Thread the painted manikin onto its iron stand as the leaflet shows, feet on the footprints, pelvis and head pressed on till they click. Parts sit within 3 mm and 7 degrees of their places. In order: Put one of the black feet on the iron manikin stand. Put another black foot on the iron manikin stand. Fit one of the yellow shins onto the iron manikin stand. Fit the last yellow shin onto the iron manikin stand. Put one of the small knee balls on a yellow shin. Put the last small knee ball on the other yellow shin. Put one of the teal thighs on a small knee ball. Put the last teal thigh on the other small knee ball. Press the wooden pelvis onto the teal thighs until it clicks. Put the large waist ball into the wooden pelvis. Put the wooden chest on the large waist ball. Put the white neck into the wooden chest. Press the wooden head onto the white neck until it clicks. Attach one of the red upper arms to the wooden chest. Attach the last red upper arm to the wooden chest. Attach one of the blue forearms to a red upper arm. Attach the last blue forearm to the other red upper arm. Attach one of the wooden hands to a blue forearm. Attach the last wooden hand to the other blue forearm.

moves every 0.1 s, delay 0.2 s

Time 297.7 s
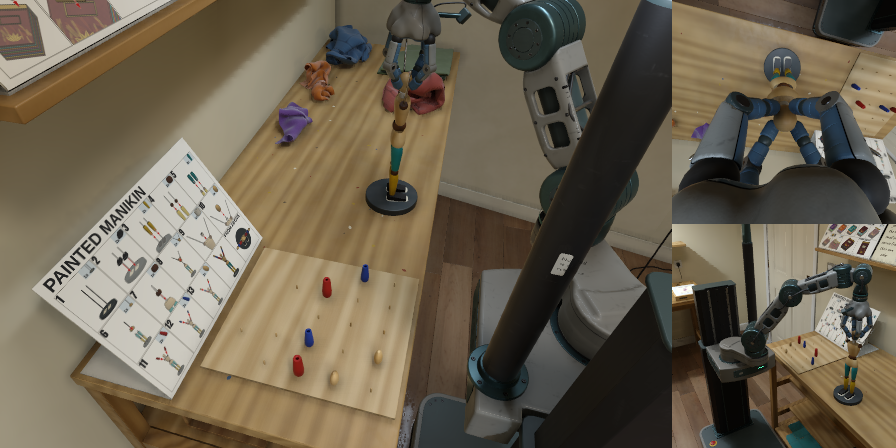C543 R539603480497600498425496434026t500480657i522500657m500524657r478500657e581560426

Rm499483492
Rm499483492
R500506500t500515493i476500488m499476488r524500487
R500507500t500516492i475500486m499475487r525500486
R500508501m499474487r526500486
R500509501i474500486m499474487
R499510501
R499511501
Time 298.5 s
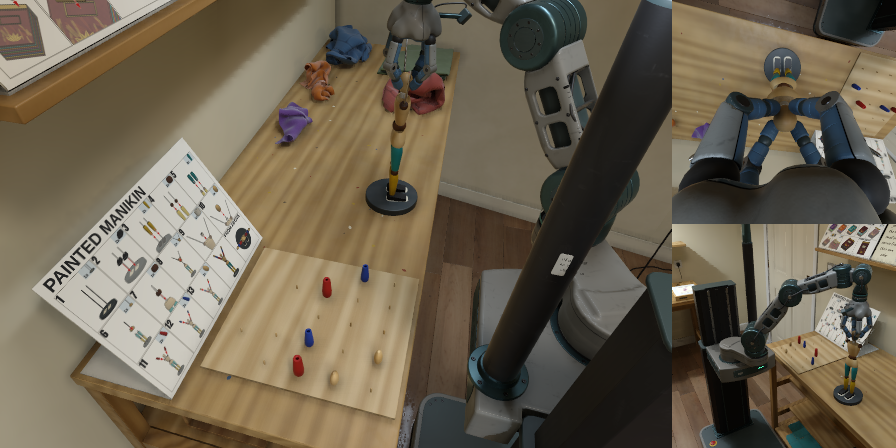C543 R540603480497600498425496434025t500480656i522500657m500524657r478500656e581560426

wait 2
R499510501t500515492i475500486m500476487r524500487
R499508501t500513493i477500488m500478489r522500489
R499507501t500512494i479500489m500479490r520500490
R499504502m500480490r519500490
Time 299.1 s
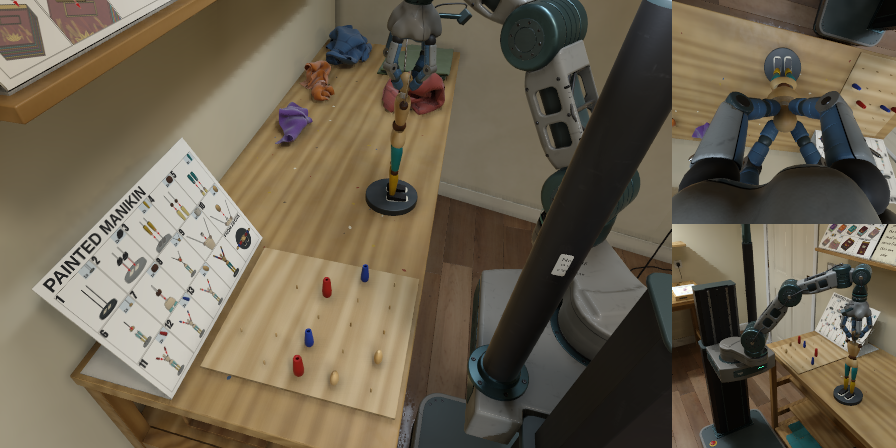C543 R540603480496600498425496434025t500480656i522500657m500524657r478500656e581560426

R499502502t500511495i480500490m500481491r518500491
R500500502i481500490
R500499501i481500491
R500498500m500482492r517500492
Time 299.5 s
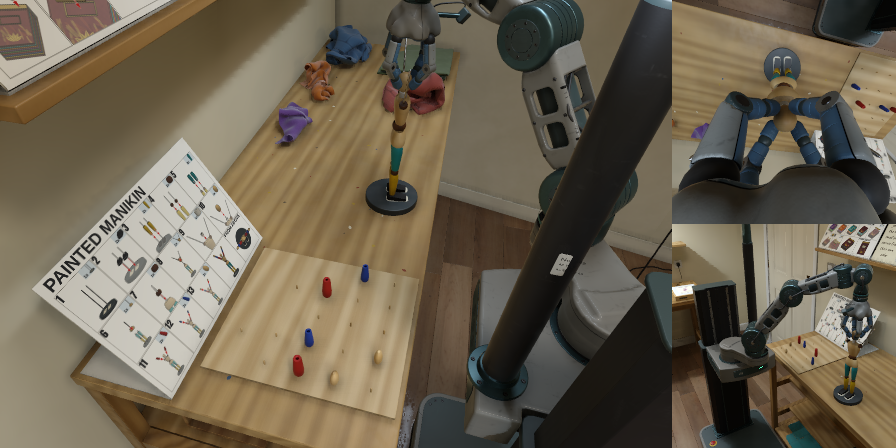C543 R539603481497600497425496434026t500480656i522500657m500524657r478500656e581560426

Rt500511495
R500498499
hold
hold
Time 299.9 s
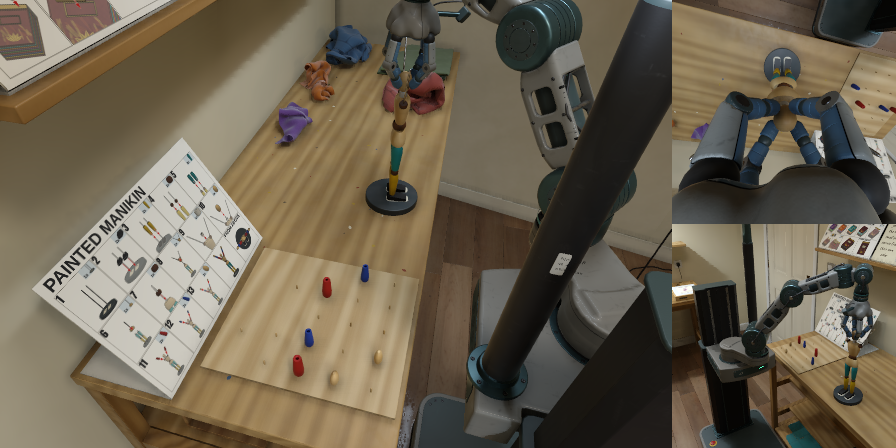C543 R539603481497600497425496434026t500480656i522500657m500524657r478500657e580560426

hold
R500498500
R500496500
R500495500
R501494499
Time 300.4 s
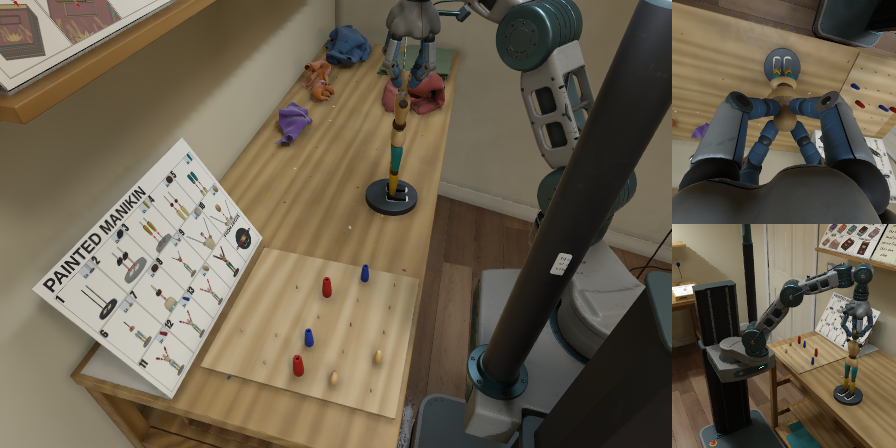C543 R539602481497600497425496434026t500480656i522500657m500525657r478500657e580560427

R501494499
R501495500
hold
R501499500
